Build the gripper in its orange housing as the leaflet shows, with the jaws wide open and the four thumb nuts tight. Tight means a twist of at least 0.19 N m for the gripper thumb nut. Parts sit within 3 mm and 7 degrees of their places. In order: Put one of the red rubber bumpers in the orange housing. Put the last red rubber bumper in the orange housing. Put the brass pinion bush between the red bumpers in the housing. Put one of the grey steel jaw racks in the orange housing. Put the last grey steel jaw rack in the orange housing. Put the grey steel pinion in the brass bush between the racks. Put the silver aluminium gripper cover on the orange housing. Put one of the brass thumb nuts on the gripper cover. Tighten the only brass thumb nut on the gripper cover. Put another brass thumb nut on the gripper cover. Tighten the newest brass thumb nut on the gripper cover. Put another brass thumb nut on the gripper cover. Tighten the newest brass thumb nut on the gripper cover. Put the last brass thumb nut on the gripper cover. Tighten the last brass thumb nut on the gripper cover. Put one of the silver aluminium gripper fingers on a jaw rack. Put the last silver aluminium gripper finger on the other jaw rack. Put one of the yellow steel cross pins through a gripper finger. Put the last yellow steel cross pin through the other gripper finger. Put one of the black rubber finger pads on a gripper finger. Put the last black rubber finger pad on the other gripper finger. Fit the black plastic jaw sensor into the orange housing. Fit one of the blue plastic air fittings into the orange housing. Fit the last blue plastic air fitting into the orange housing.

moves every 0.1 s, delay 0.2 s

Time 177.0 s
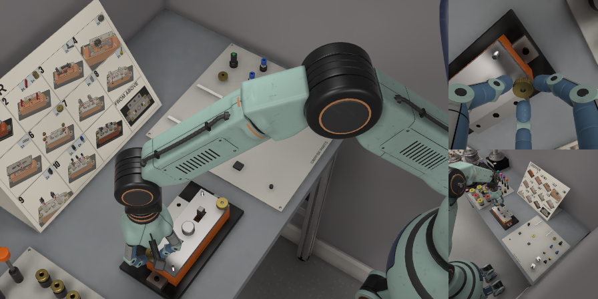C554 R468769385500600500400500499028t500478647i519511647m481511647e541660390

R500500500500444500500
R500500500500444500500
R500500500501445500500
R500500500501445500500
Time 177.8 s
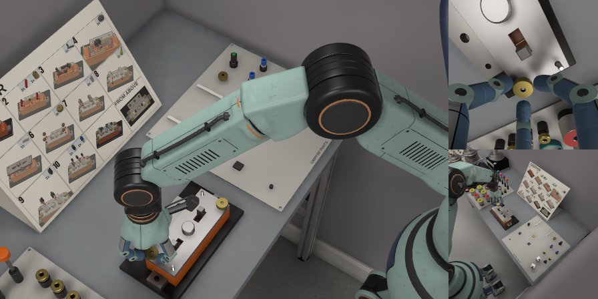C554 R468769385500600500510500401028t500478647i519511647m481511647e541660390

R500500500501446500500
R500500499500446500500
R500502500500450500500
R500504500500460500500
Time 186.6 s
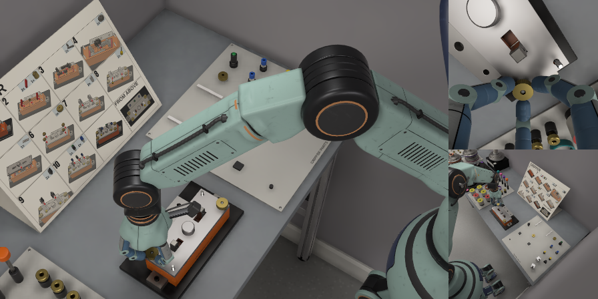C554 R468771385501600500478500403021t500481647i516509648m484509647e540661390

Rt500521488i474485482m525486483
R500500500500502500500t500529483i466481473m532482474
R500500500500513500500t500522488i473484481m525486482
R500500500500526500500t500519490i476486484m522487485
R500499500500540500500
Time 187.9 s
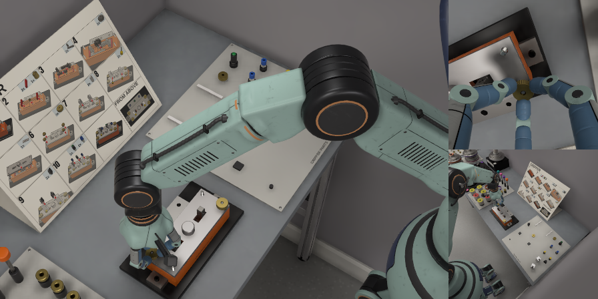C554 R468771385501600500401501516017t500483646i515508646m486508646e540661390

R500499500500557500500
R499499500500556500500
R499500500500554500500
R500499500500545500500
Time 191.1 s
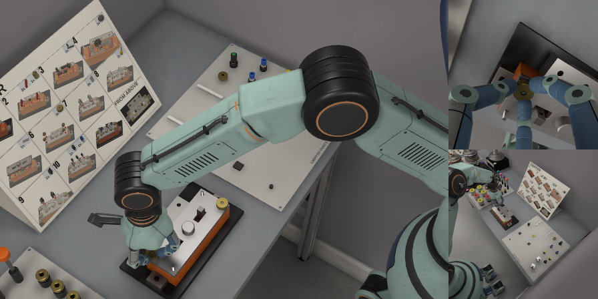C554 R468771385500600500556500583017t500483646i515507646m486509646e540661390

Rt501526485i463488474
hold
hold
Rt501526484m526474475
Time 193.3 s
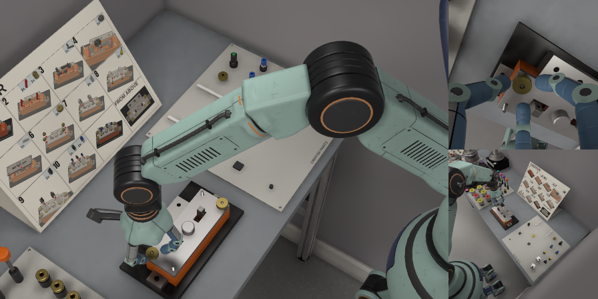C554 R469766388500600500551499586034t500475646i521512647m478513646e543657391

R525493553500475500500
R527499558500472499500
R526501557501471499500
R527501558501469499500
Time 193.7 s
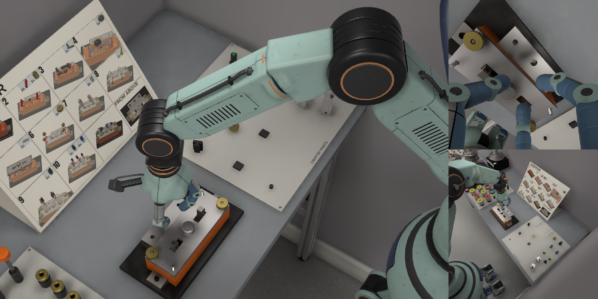C554 R479761409500600500518500598035t500475646i522513647m478513646e551651401

R526501557500469500500
R526501558500468500500
R527501558501467499500
R527501557501468499500
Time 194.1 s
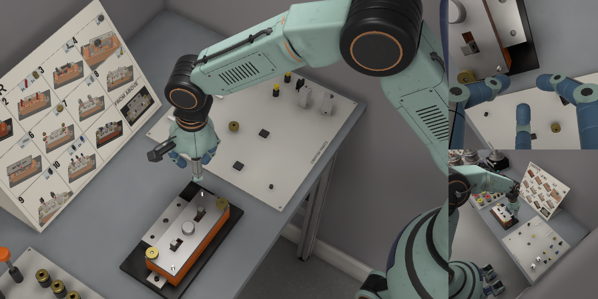C554 R491762435500600499471501596035t500475646i522513647m478513646e557648411

R526503556501469500500
R526509556501469500500
R524516553501469499500
R519528542501472499500
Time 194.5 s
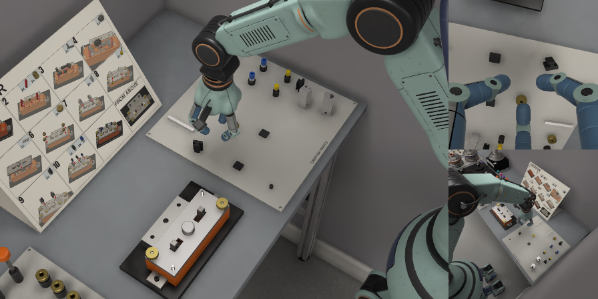C554 R502764459500600500430500572035t500475646i522513647m478513646e561649422

R513537528501477500500
R507534515501486500500
R502524505501494500500
R500512500500498500500
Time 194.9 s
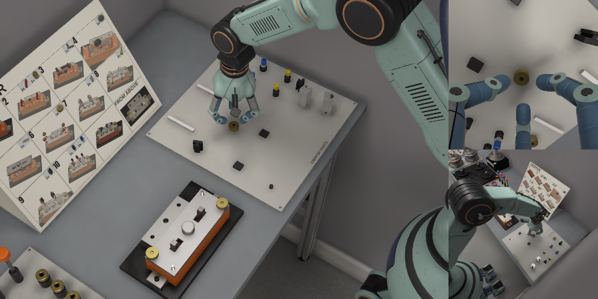C554 R508777473500600500411501545035t500475646i522513647m478513646e558657431

R500504499500499500500
hold
R500500500
R500500500
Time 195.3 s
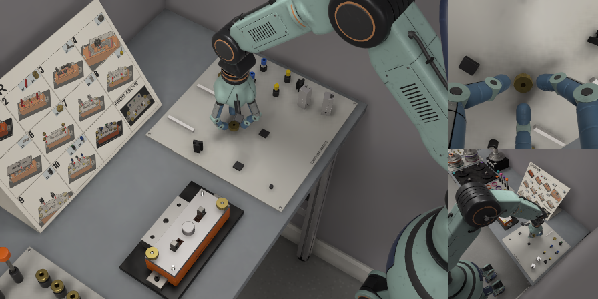C554 R509780473500600500410501543035t500475646i522513647m478513646e557658432

R500504500
R500508500
R499509500500499500500
R499508500
R500505500
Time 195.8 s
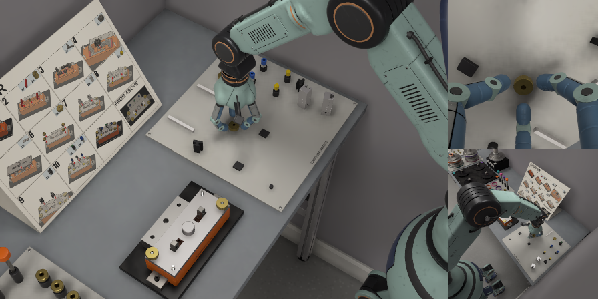C554 R509782473501600500410501543035t500475646i522513647m478513646e557659433

hold
hold
hold
Rt500504500i495497500m503498500
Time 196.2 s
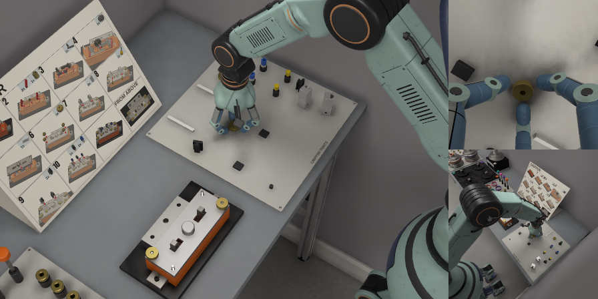C554 R508784473500600500409501542035t500475646i522513647m478513646e556661433

hold
Rt500504501i495497500m503498501
Rt500504500i495497499m504498500
Rt500505500i495497500m504498500
Rt500506500i495497500m505497500
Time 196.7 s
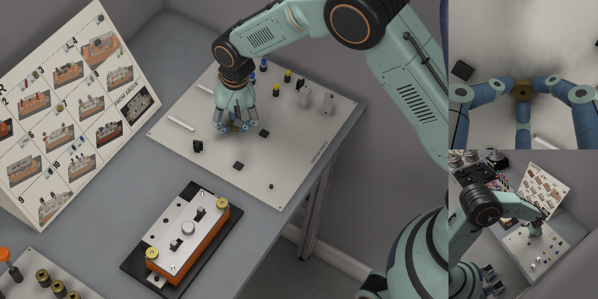C554 R508784473500600500409501542025t500480647i516510647m481511647e556661433

Rt500501499i499499499m501499499
Rt500504497i494497496m505497497
Rt500507496i490494494m509494495
Rt500509496i489494494m511494495
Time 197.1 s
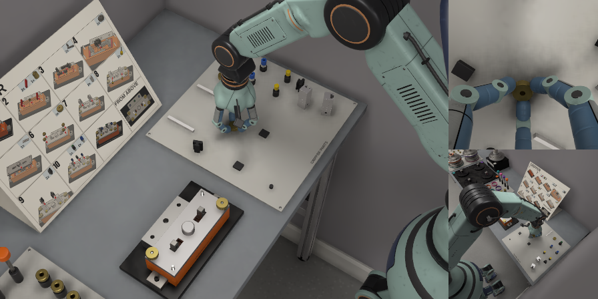C554 R508784473500600500409501542021t500481647i515509647m483510647e556661433

hold
Rt500506498i493496497m507496497
Rt500505498
hold
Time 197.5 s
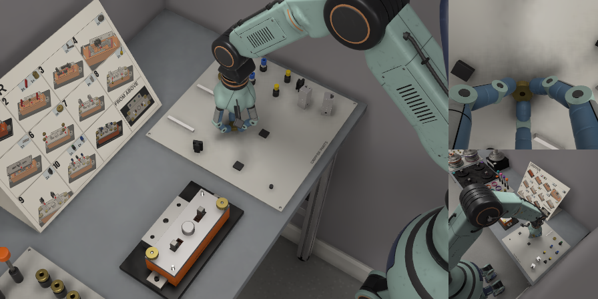C554 R508784473500600500409501542020t500482646i514508646m484510646e556661433

hold
R500493500500499500500
R500483500500496500500
R499471497500488500500
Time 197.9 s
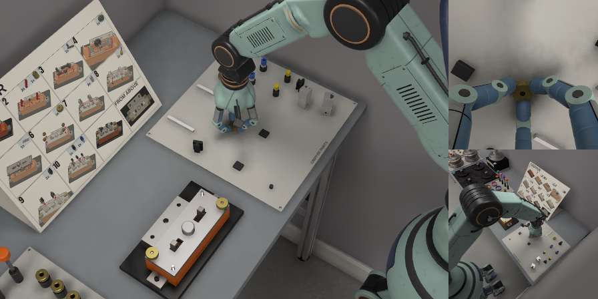C554 R508783473501600500409501542020t500482646i515508646m484510646e556660433

R497463492500477500500
R494461482500465500500
R491464472500455500500
R488473463500451499500t500507497i491495495m508495496
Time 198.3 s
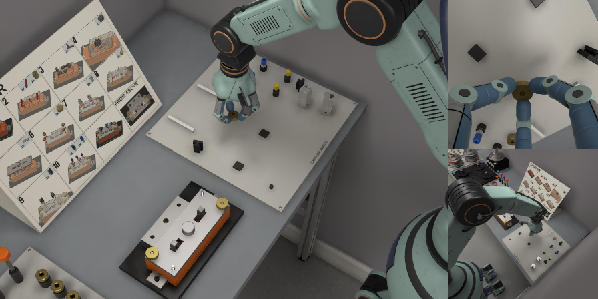C554 R507769469500600500401500510020t500482646i515508646m484510646e561652427

R487484459500451499500t500508497i490494495m509494496
R485492455500450500500i489494494m509494495
R484497452499450500500
R484499451499450500500t500508496
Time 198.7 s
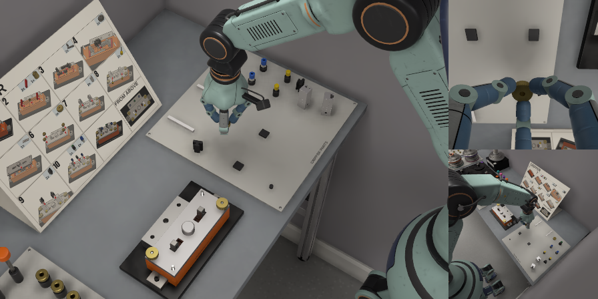C554 R502761452500600501420501440020t500482646i514508646m484510646e562646417

R485499453500451500500
R485499453500451500500
R485500453499450500500
R485500452499450500500
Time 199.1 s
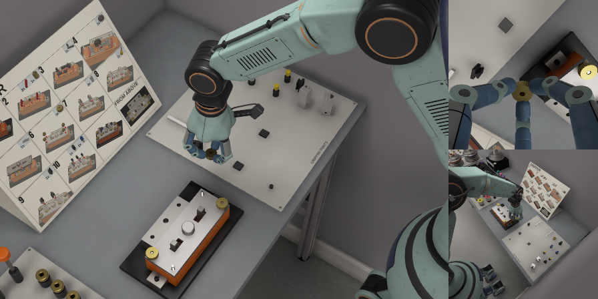C554 R495760431500600501483501401019t500482646i514508646m483509646e560645409

R485500451500451500500
R484499448500450500500
R483499447499451500500
R482500446499453500500
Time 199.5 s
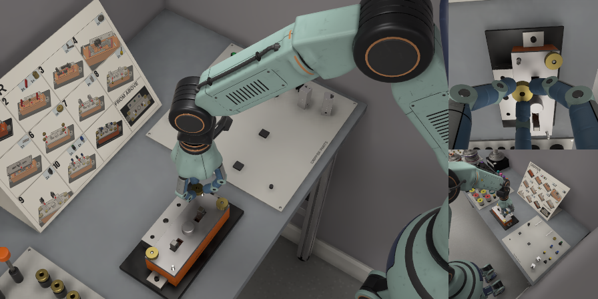C554 R488760409501600501556500417019t500482646i514508646m483509646e557645400

R482501445499455500500
R483504448499460500500
R486508455499467500500
R492513472499478501500
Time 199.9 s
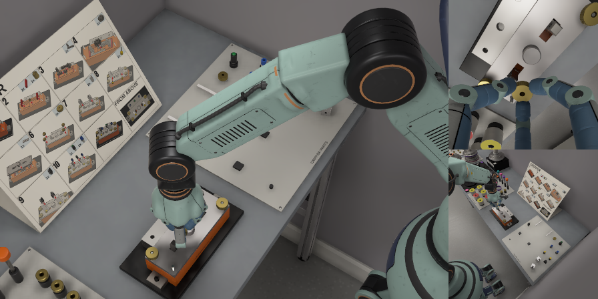C554 R481760389501600500593499463019t500482646i514508646m483509646e553648393

R496515489500489501500
R499510498500496500500
Rt500505498i494496497m507497497
R500501500499500501500
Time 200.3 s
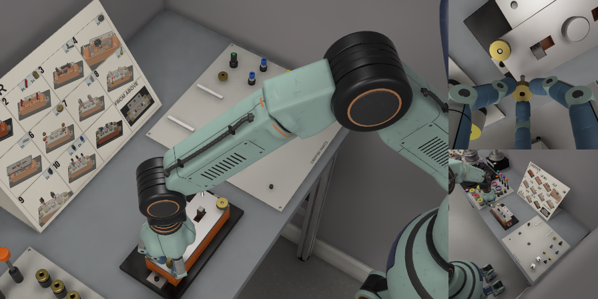C554 R478766378501600501600499491019t500482646i514508646m483509646e547652387

hold
hold
hold
R501502501
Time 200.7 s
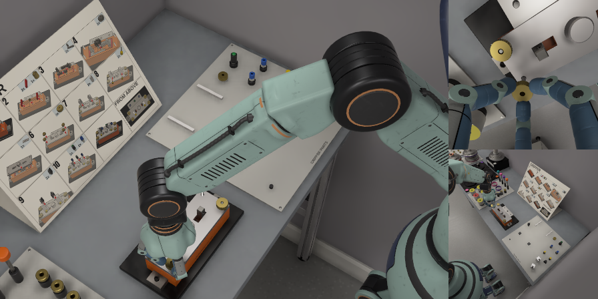C554 R478766378500600500600500491020t500482646i514508646m483510646e548652388

R501504502499500500500
R500505502
R500505501
R500504500
R500504500
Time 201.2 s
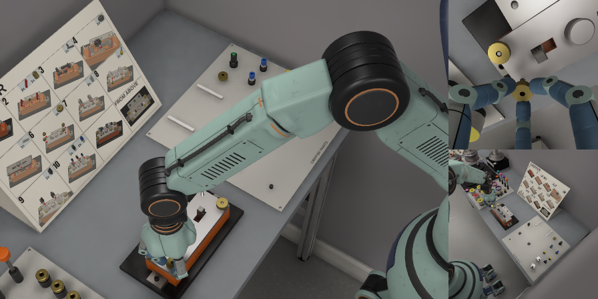C554 R478768379500600499600500491020t500482646i514508646m483510646e547653388

R500505500
R500504500
R500502500
hold
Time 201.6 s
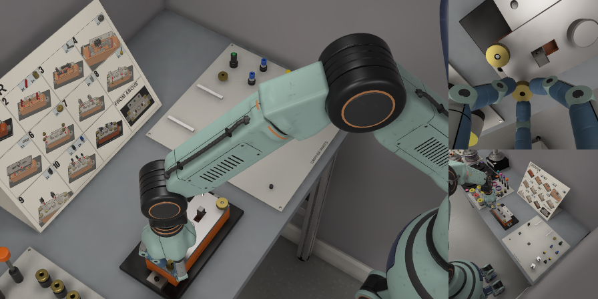C554 R478770379500600499600500491020t500482646i514508646m483510646e546654388

hold
R500501500500513499500
R500501500500527499500
R500501500500540499500t500506498i493496497m507495497
R500500500500550500500t500507497i491495496m508494496
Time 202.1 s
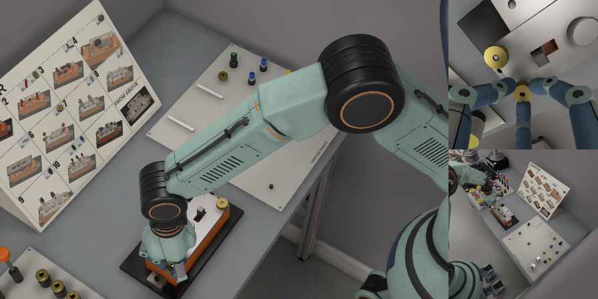C554 R478770379501600499598499478020t500482646i514508646m484510646e546654388

R500501500500554500500m509493496
R500501500500556499500t500508497i489494495
R499500500500556499500
R499500500500556499500m509492495
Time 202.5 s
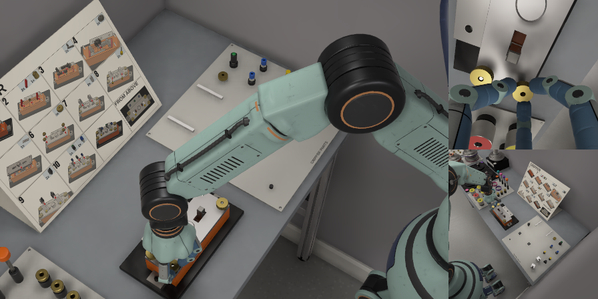C554 R478770379500600499558499418019t500483646i515508646m484510646e546654388

R499501500500555500500t500507497i489495495
R499501501500555500500
R499500501500555499500
R499500501500555499500
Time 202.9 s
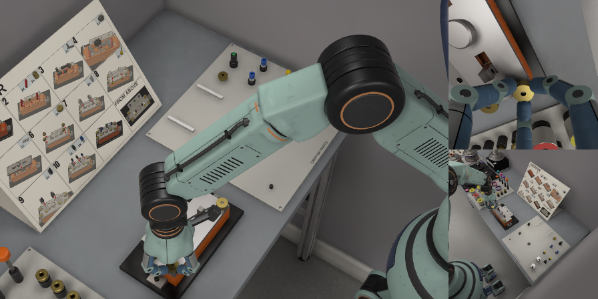C554 R478770378500600499488499401019t500483646i515508646m484510646e546654388

R499501501500555500500
R499501501500555500500
R499500501500555500500
R499500501500556500500
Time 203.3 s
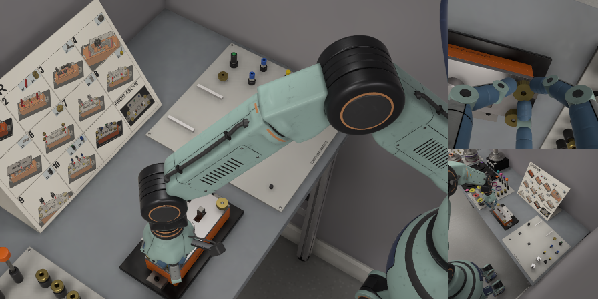C554 R478770378500600499413500450019t500483646i515508646m485510646e546654388

R500501501500555500500i488495494m507493496
R500501502500555500500
R500500502500555500500
R500500501500555500500
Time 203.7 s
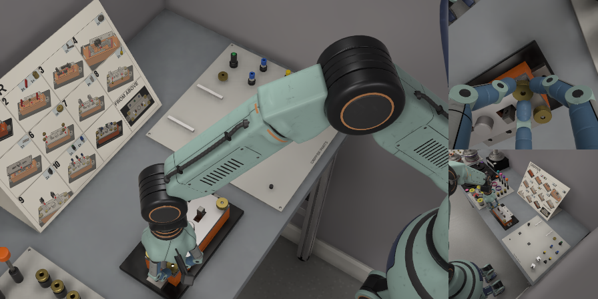C554 R478770378500600500405500531019t500482646i515508646m485510646e546654388

R500500501500554500500
R501500501500554500500
R501500501500555500500
R501500501500556500500
